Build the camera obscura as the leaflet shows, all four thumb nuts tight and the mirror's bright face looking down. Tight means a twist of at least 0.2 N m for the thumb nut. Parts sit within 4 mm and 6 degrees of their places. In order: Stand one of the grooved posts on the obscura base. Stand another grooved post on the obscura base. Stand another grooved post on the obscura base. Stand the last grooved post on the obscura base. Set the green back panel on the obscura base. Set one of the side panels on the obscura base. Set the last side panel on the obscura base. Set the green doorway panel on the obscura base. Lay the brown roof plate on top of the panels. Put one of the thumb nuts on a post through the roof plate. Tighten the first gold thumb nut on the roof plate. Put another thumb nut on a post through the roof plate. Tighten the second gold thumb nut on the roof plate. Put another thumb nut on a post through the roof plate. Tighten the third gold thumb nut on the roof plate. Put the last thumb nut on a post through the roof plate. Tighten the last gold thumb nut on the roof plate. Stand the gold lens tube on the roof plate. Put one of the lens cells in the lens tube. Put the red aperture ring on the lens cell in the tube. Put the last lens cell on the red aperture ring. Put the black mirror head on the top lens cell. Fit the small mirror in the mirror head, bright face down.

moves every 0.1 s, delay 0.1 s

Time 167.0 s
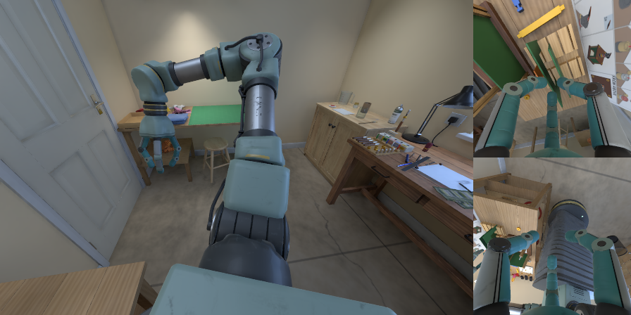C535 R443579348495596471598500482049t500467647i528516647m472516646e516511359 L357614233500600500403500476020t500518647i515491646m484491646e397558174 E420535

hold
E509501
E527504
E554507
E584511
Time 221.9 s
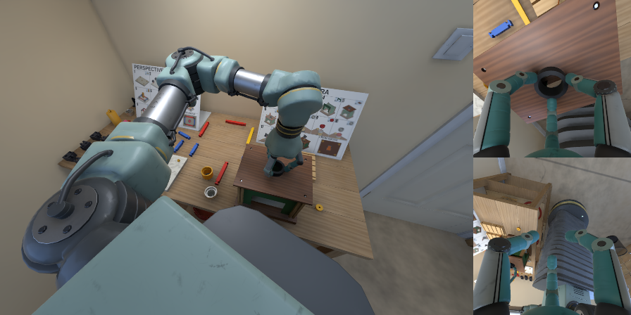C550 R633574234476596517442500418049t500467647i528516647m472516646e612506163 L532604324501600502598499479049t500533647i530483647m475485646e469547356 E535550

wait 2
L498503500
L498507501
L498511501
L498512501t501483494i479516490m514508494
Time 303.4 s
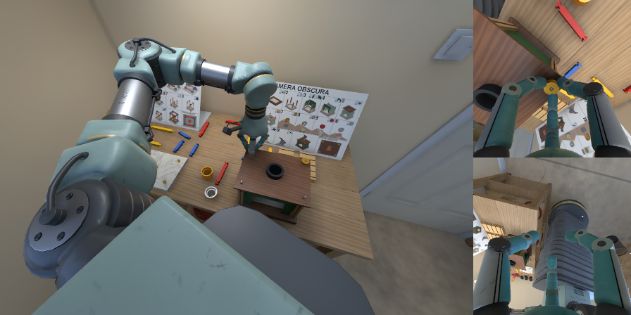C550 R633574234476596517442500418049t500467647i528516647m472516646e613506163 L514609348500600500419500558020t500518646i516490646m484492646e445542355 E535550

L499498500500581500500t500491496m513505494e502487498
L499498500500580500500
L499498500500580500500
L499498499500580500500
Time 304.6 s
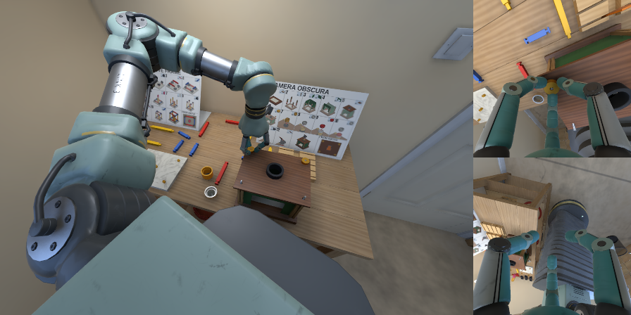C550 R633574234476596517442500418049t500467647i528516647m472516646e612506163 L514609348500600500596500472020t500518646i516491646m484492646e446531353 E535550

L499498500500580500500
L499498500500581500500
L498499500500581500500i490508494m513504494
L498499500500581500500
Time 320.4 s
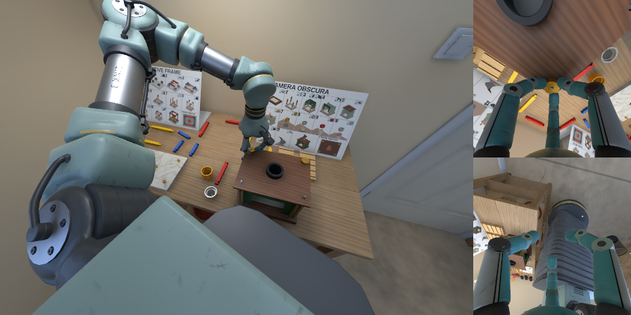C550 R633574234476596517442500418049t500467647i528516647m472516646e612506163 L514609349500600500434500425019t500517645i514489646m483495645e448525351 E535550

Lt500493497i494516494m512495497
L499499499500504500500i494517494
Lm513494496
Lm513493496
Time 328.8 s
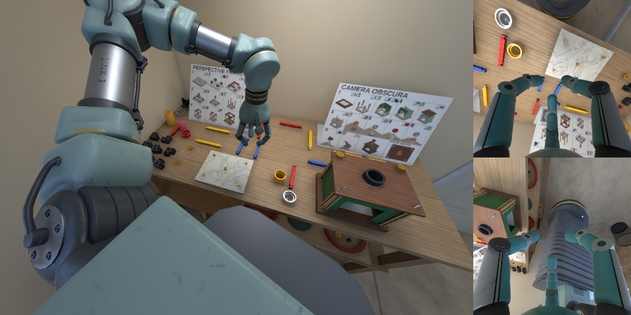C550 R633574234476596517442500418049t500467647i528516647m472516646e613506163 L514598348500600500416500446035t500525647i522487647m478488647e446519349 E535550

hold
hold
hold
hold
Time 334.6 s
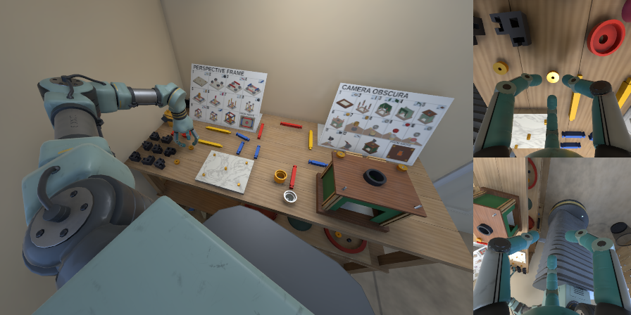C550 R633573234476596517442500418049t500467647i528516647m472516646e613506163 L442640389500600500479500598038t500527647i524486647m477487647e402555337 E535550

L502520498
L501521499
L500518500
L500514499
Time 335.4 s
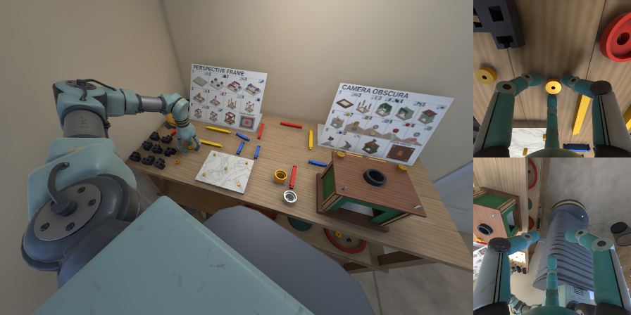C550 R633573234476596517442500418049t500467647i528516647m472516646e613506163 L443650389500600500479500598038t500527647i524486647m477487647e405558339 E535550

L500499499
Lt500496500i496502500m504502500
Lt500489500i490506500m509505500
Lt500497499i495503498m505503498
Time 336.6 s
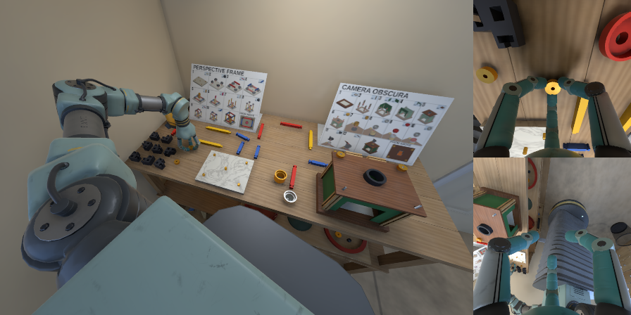C550 R633573234476596517442500418049t500467647i528516647m472516646e613506163 L443649389500600500479500598020t500519646i515491645m485491646e405558339 E535550

L499475499t500492497
L499475499m509506496
L499482500i491506496
hold
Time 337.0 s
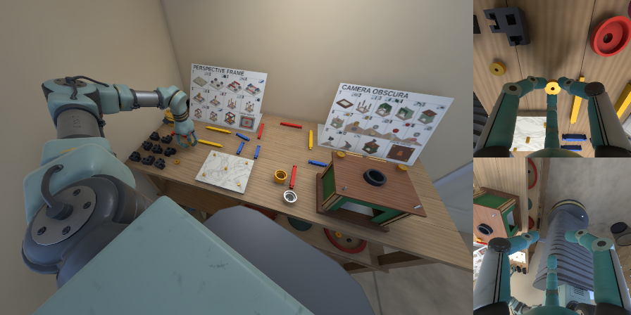C550 R633573234476596517442500418049t500467647i528516647m472516646e613506163 L443642389500600500478500598020t500519646i515491645m485491646e402556338 E535550

Lm509506495
Lt500491496
hold
Li490506495m510507495
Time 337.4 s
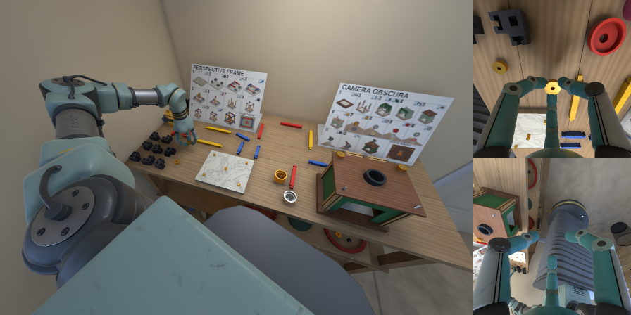C550 R633573234476596517442500418049t500467647i528516647m472516646e613506163 L443641389500600500479500598020t500519646i515491646m486491646e402556337 E535550

L504496498e505496503
L512491498500499500500
L526485494499499500500
L541479489499498499500
L554475482498497498500
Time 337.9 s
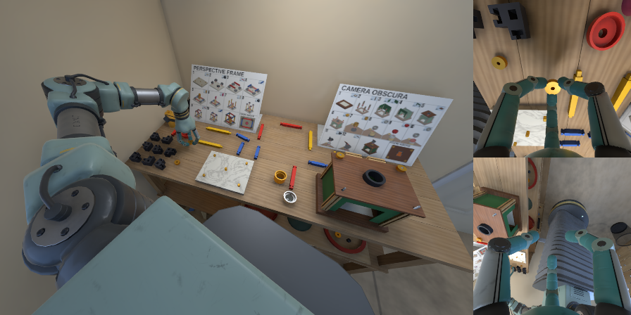C550 R633574234476596517442500418049t500467647i528516647m472516646e614506163 L445640389500600500478500598020t500519646i515491646m486491646e404555338 E535550

L561473478497496498500
L564474474497495498500e529487518
L565475472496495498500
L564476469496494498500
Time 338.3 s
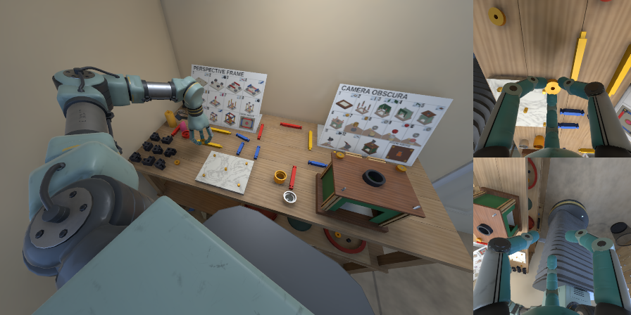C550 R633574234476596517442500418049t500467647i528516647m472516646e613506163 L464632383502600497474503597020t500519646i515491646m486491646e410552343 E535550

L563476467496494498500
L563477467497494497500
L563478467497495497500
L564479468497495498500
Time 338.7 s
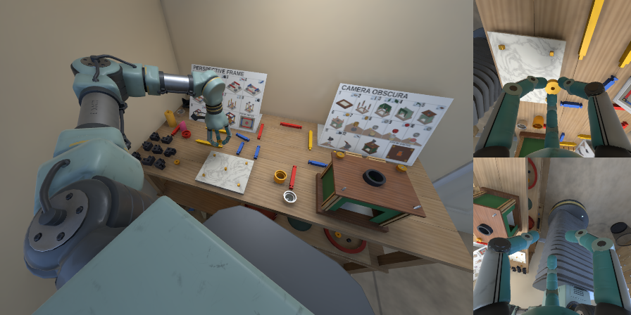C550 R633574234476596517442500418049t500467647i528516647m472516646e613506163 L485624373504600493468508594020t500519646i515491646m486491646e420548348 E535550

L565479467497494498500e550489516
L565480466497494499500
L564480464497493499500
L561480462498493499500
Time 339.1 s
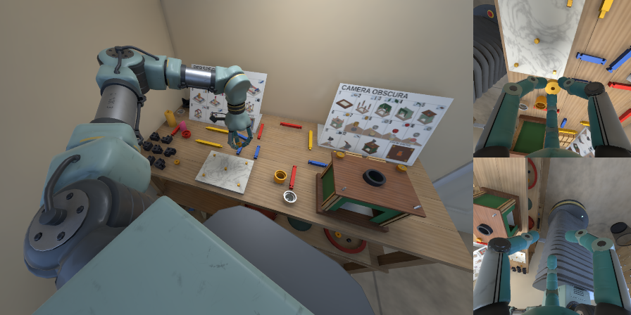C550 R633574234476596517442500418049t500467647i528516647m472516646e613506163 L506618362507599491462511592019t500519646i515491646m486491646e434545353 E535550

L559479461498493499500
L558480460499493500500
L557481459499493500500i490507495m509508495
L557483458500493501500
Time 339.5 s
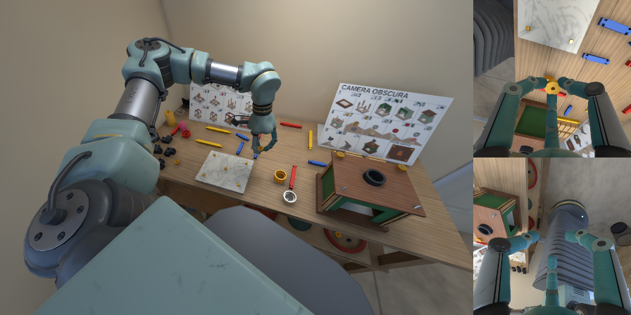C550 R633574234476596517442500418049t500467647i528516647m472516646e613506163 L526611350508599489455513588019t500519646i515491646m486491646e451542356 E535550

L557483458500492501500e564489494
L557483457501492502500
L557481456502492502500
L557481454503492503500
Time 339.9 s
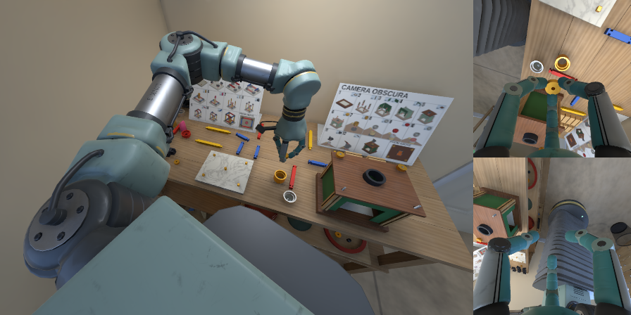C550 R633574234476596517442500418049t500467647i528516647m472516646e612506163 L545606337507599490447512584019t500519646i515491646m485492646e472538355 E535550

L557481453504492503500
L558483453504491503500
L559485454505491503500
L555491458504492503500
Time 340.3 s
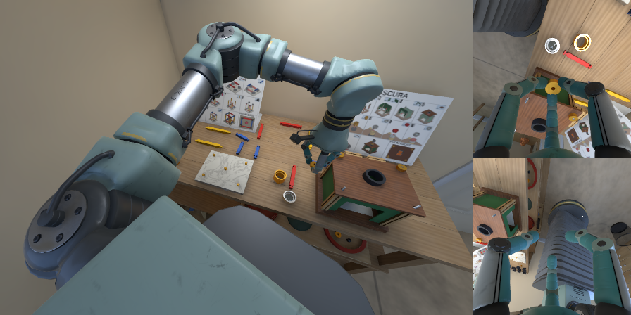C550 R633574234476596517442500418049t500467647i528516647m472516646e612506163 L561601324504600494440507580019t500519646i515491646m485492646e495533347 E535550

L549498465504494503500
L535505475503496502500
L519509486
L507509495
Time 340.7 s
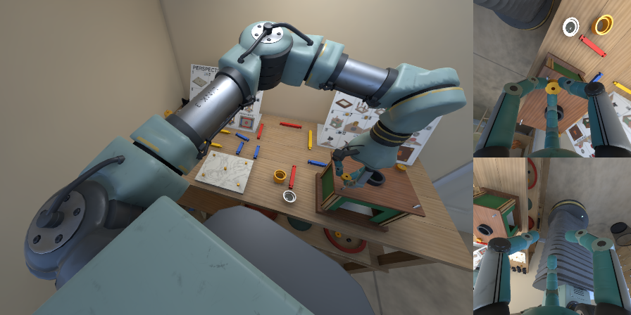C550 R633574234476596517442500418049t500467647i528516647m472516646e612506163 L580599311500600499433500574019t500519646i515491646m485492646e514532335 E535550

L500507499
L498504500
L498502499
hold
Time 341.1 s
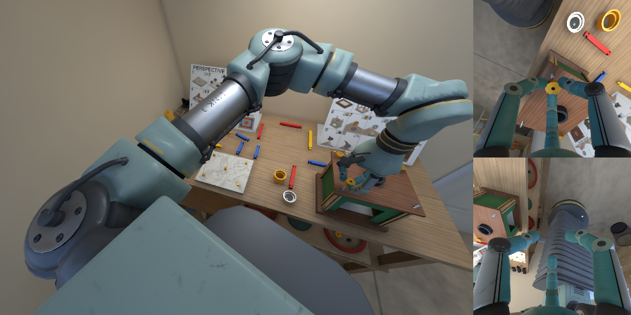C550 R633574234476596517443500418049t500467647i528516647m472516646e612505163 L583602309500600500433500574019t500519646i515491646m485492646e517534333 E535550

hold
hold
hold
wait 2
L498498500
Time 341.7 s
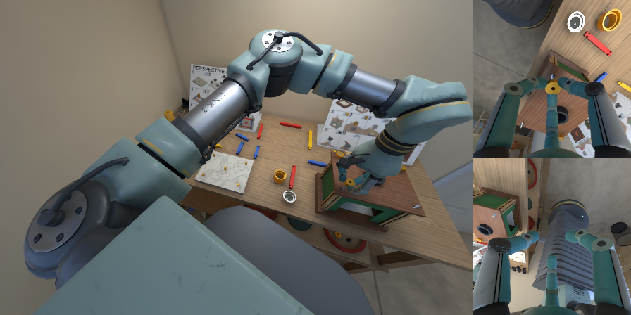C550 R633574234476596517442500418049t500467647i528516647m472516646e612506163 L583603309500600500433500574019t500519646i515491646m485492646e517534333 E535550

L497498501t500490496i492507495m510508494
hold
hold
L498499500
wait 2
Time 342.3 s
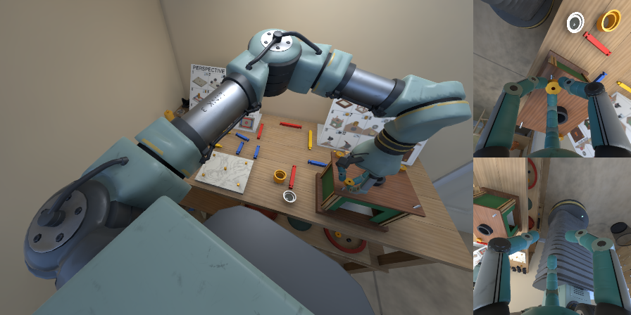C550 R633574234476596517442500418049t500467647i528516647m472516646e612506163 L582603310500600500433500574019t500519646i515492645m486492646e516534333 E535550

L498501498
L498503498
L498506498
L498507499
L498508499
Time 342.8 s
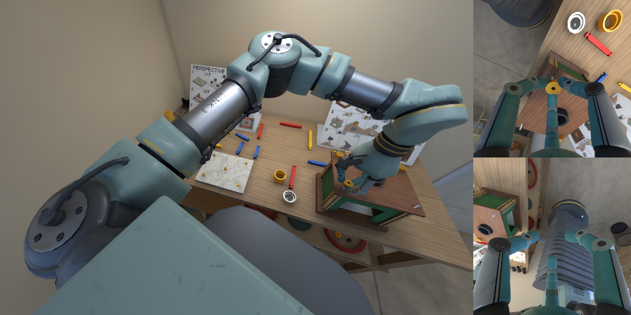C550 R633574234476596517442500418049t500467647i528516647m472516646e612506163 L582604309500600500433500574019t500519646i515492645m486492646e516535334 E535550

L498508499i491505495m509509494
L498506499
hold
hold
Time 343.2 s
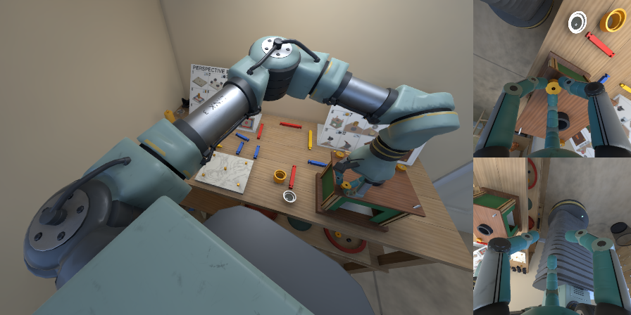C550 R633574234476596517442500418049t500467647i528516647m472516646e612506163 L582607309500600500433500574019t500520647i514492645m485492646e517537334 E535550

Li493506496
hold
hold
L498502500
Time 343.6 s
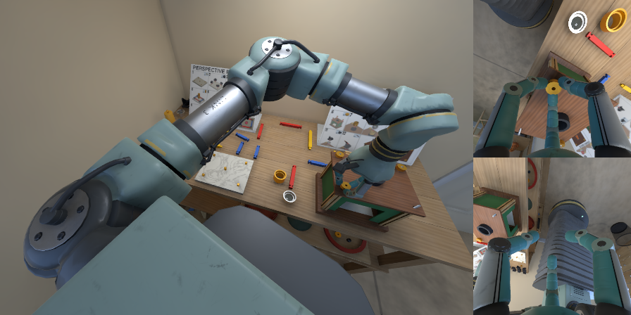C550 R633574234476596517442500418049t500467647i528516647m472516646e612506163 L582607309500600500433500574019t500520647i514492645m485493646e517537334 E535550

L498505500500504500500
L498506500500524500500
L498503501500547500500
L498500501500566500500
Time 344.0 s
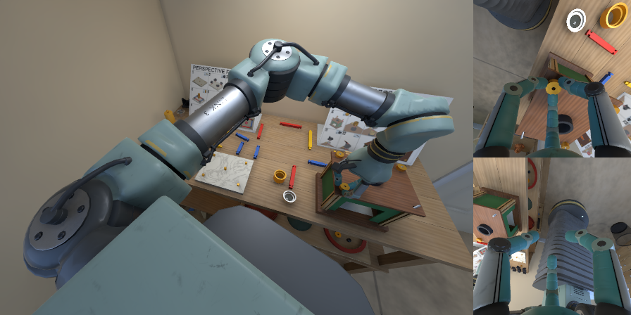C550 R633574234476596517442500418049t500467647i528516647m472516646e612506163 L582609309500600500442500582019t500520647i515492645m485493646e517538334 E535550

L498498501500574499500
L498499500500577499500
L499499500500578499500
L499499500500578500500
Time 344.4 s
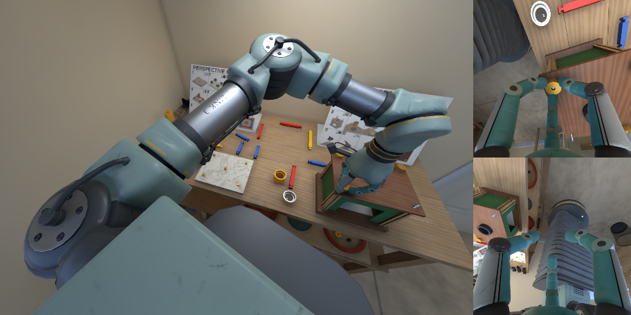C550 R633574234476596517442500418049t500467647i528516647m472516646e612506163 L582609309500600500519500598020t500520647i515491645m485493646e517536334 E535550

L499498499500578500500
L499498499500578500500t500489495i493507497m510507495
L499499499500578500500
L498499500500578500500
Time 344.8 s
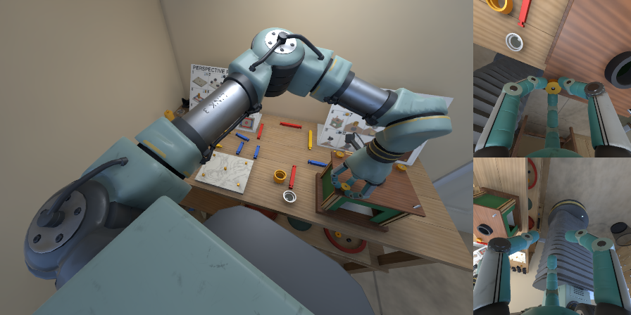C550 R633574234476596517442500418049t500467647i528516647m472516646e612506163 L582609309500600500581500558020t500520646i515491646m485493646e517534333 E535550

L498498500500578500500
L498498500500578499500i492507495
L499499499500578499500
L499499499500578499500
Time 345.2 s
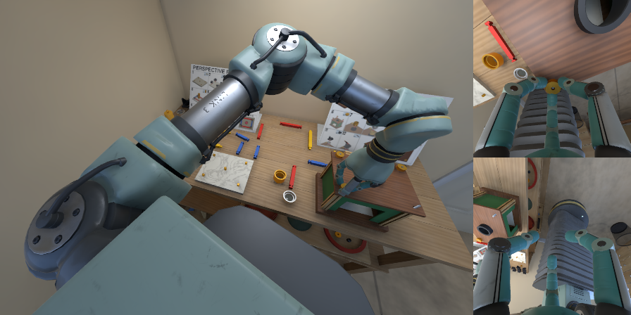C550 R633574234476596517442500418049t500467647i528516647m472516646e612506163 L582609309500600500594500465020t500519646i515491646m485492646e517532332 E535550

L499499499500578500500
L499499499500578500500
L499499499500578500500
L498499499500578500500
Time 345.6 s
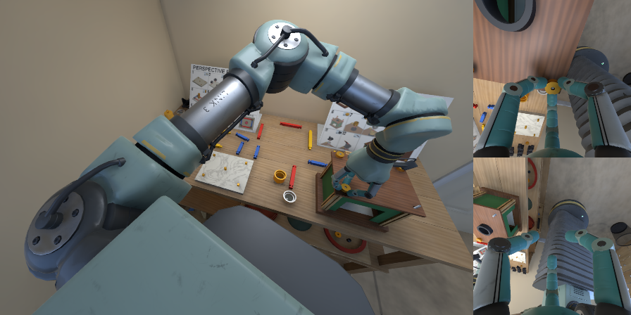C550 R633574234476596517442500418049t500467647i528516647m472516646e612506163 L582609309500600500534500406020t500519646i515491646m486492646e517531331 E535550

L498499499500578500500
L498499499500578500500
L498499499500578500500
L497498499500578500500
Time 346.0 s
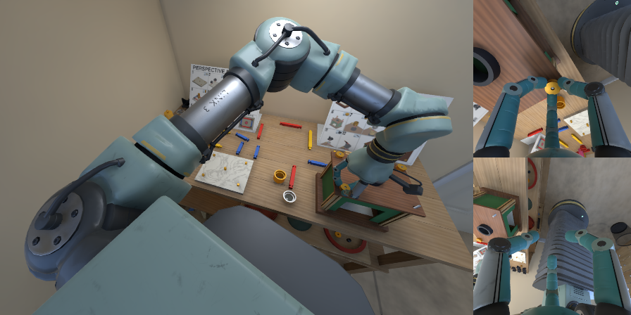C550 R633574234476596517442500418049t500467647i528516647m472516646e612506163 L582609309500600500459500409020t500519646i515491646m486491646e517530331 E535550

L497498499500574500500t500492497i494506497m507507496
L497498499500554500500t500497499i498502499m502502499
Lt500501500i501500500m499500500
L497499499500511500500t500502500i502499500m498499500
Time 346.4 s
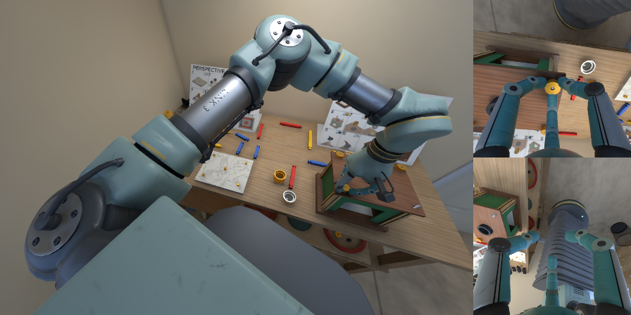C550 R633574234476596517442500418049t500467647i528516647m472516646e612506163 L582609309500600500404500471021t500519646i515490646m485491646e517529331 E535550

Lt500504500i503499500m498499500
L498499500t500504500i503499500m498499500
Lt500502500
hold
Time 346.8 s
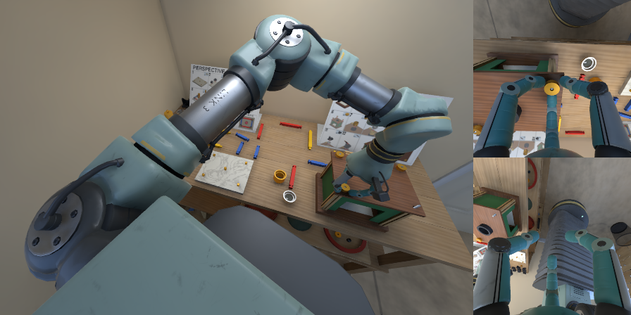C550 R633574234476596517442500418049t500467647i528516647m472516646e612506163 L582609309500600500403500476028t500523646i519489646m482489647e518529331 E535550

L499499500500496500500i502500500m498499500
L499498500500477500500t500501500i502500500m498499500
L498497500500455500500i502499500m498499500
L498497500500437500500
L498498500500429500500
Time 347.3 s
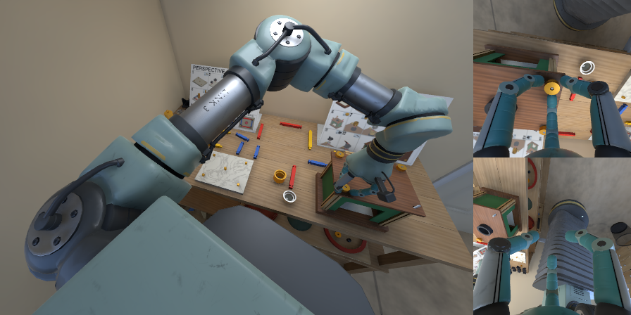C550 R633574234476596517442500418049t500467647i528516647m472516646e612505163 L582609309500600500406500465031t500524646i520489646m480488647e518530331 E535550

L499498500500427500500m499500500
L499498500500426500500
L499498499500426500500
L498499499500426500500
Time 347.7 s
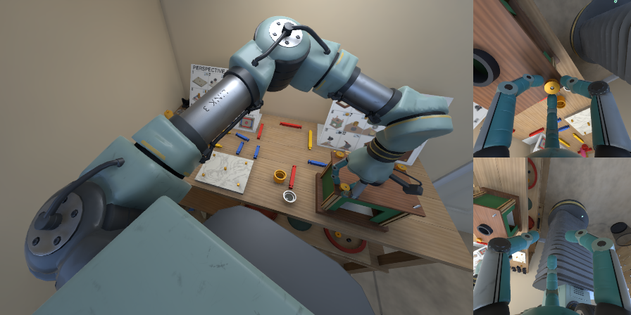C550 R633574234476596517442500418049t500467647i528516647m472516646e612506163 L582609309500600500467499406033t500524646i521488647m479488647e518530331 E535550

L498499499500426500500
L498499500500426500500
L498499500501426500500
L498499500501426500500
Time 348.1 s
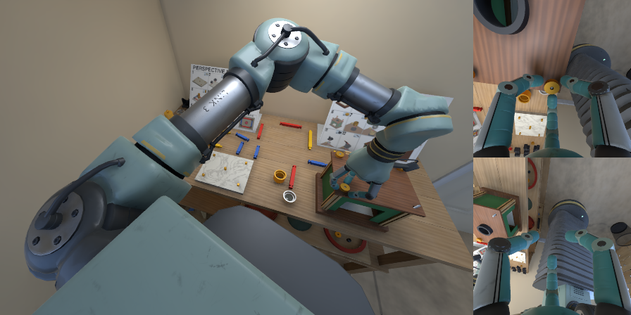C550 R633574234476596517442500418049t500467647i528516647m472516646e612506163 L582609309500600499547499412033t500524646i521488647m479488647e517531331 E535550

L498499499501426500500
L499499499500426500500
L498498499500426500500
L498498500500426500500
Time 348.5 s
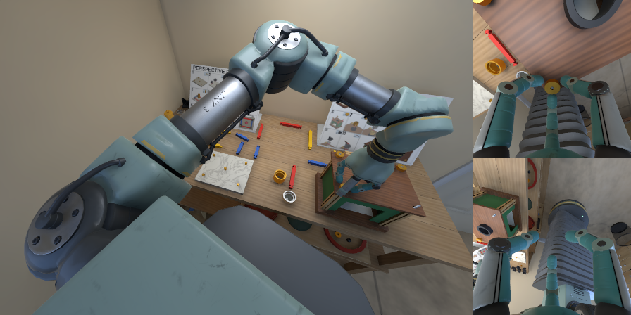C550 R633574234476596517442500418049t500467647i528516647m472516646e612506163 L582609309500600500597500475033t500524646i521488647m479488647e517531332 E535550

L498498500500426500500
L498499500500426500500e501508502
L499499500500426500500
L499499499500425500500
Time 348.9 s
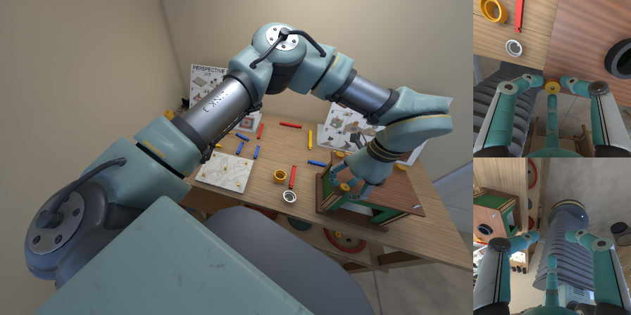C550 R633574234476596517442500418049t500467647i528516647m472516646e612506163 L582609309500600500584500554033t500524646i521488647m479488647e517532332 E535550

L499498499500426500500
L499499499500426500500
L498499500500426500500
L498499500500426500500
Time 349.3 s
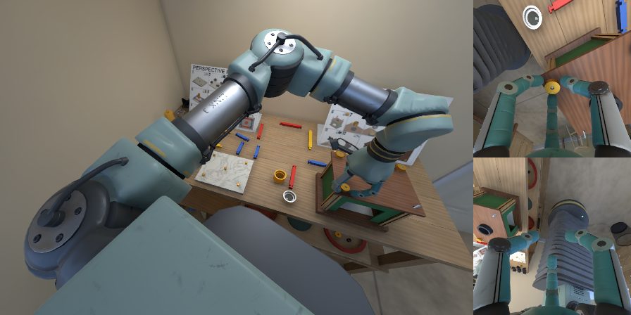C550 R633574234476596517442500418049t500467647i528516647m472516646e612506163 L582609309500600500517500599033t500524646i521488647m479488647e517534333 E535550

L498498500500426500500
L499499500500429500500t500496500i497502500m504502500
L499499500500448500500i496502500
Lt500496500i496502500m505502500
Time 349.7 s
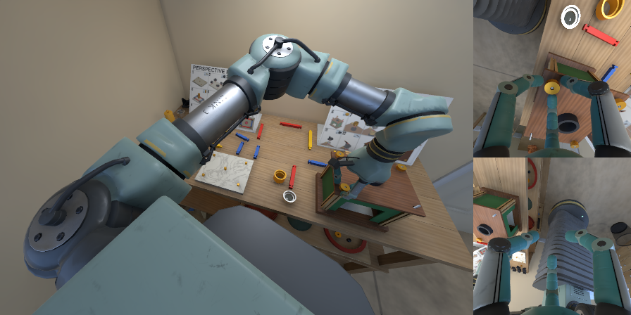C550 R633574234476596517442500418049t500467647i528516647m472516646e612506163 L582609309500600500448500585033t500524646i521488647m479488647e517536334 E535550

Lt500496500i496503500m505503500
Lt500496500i496503500
Lt500498499i497502498m503502498
Lt500495497i492504496m507504496
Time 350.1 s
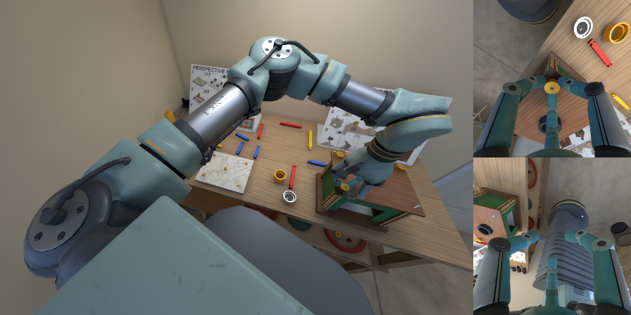C550 R633574234476596517442500418049t500467647i528516647m472516646e612506163 L582609309500600500421500562022t500519647i517490647m484491647e517537334 E535550

Lt500491495i488506493m512507493
hold
hold
L498498499500525500500
L498498499500550500500
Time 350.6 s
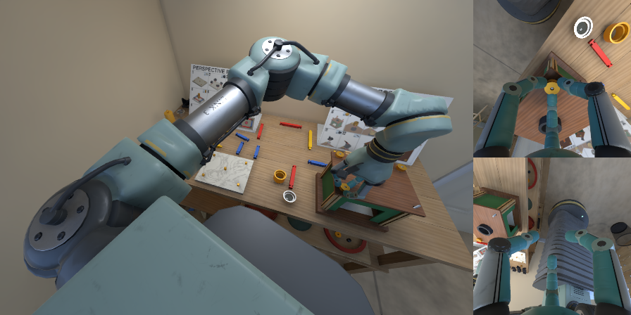C550 R633574234476596517442500418049t500467647i528516647m472516646e612506163 L582609309500600500422500562020t500518646i516491646m485491646e517537334 E535550

L498498499500571500500i490506495
L498498499500577500500
L498498500500579500500
L498498499500580499500
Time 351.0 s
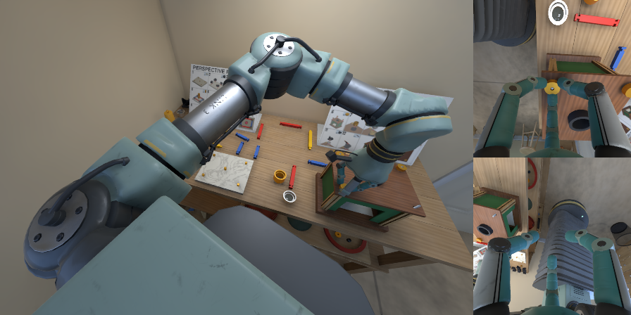C550 R633574234476596517442500418049t500467647i528516647m472516646e612505163 L582609309500600500484500599020t500518646i515491646m484492646e517535333 E535550

L499498499500581499500
L498498499500581499500
L498498500500581500500
L499498500500580500500
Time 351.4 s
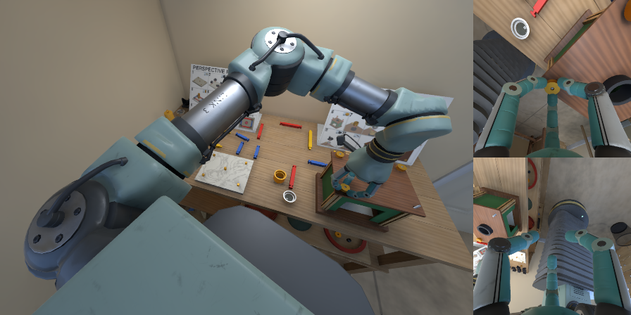C550 R633574234476596517442500418049t500467647i528516647m472516646e612505163 L582609309500600500567500574020t500518646i515491646m484492646e517533333 E535550

L499498499500580500500
L498498499500580499500
L498498499500581499500
L498498500500581499500
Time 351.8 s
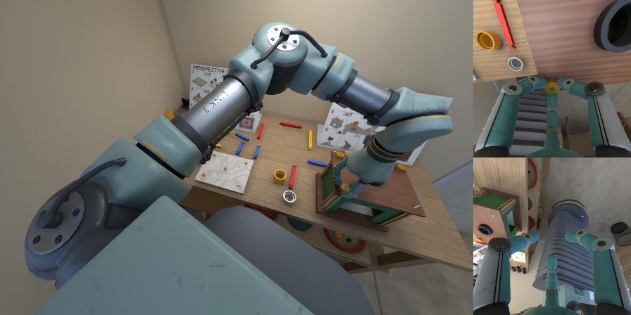C550 R633574234476596517442500418049t500467647i528516647m472516646e612505163 L582609309500600500600500495020t500518646i515491646m484492646e517532332 E535550

L498498499500580500500
L498498499500580500500
L498498499500580500500
L498498499500581499500
